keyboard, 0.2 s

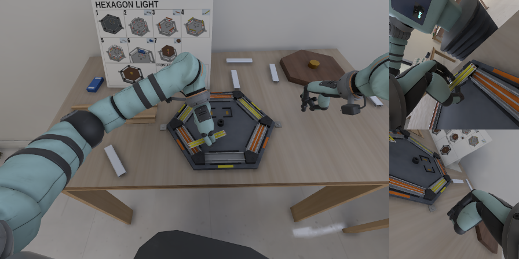R 307 396 356, 0 100 0, -48 -1 88, 0, tips 18 37 67, 15 40 105, 5 37 62. L 25 446 282, 19 98 -6, -30 11 95, 8, tips 14 -24 90, 15 -52 92, 6 -37 59. Base. Head 12 46. Camera 494, -2 81 59, 100 3 0

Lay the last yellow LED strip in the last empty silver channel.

R> d12 r2 s8 q1 L> d19 f3 s14 i1 e6 l1 x2
